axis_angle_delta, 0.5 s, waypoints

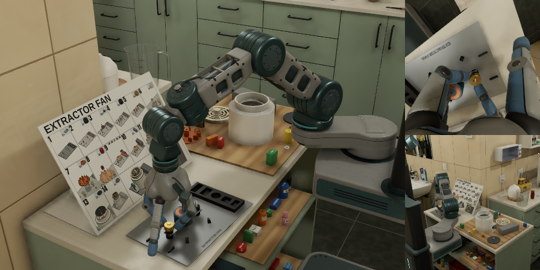R 392 513 45, -1 -1 -100, 97 22 -1, 19, tips 0 -20 156, 109 0 151, 0 18 156, -97 0 156. Base. Camera -175 1287 797, 46 -75 -47, -86 -51 -1

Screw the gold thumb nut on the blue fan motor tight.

position: -0.2 0.4 0.0; rotation: 0.01 0.00 1.00 4.2; gripper: 2.2; thumb: 0.0 -0.2 0.0; index: 0.0 0.0 0.0; middle: 0.0 0.2 0.0; ring: 0.0 0.0 0.0
base: 0.0 0.0 0.0
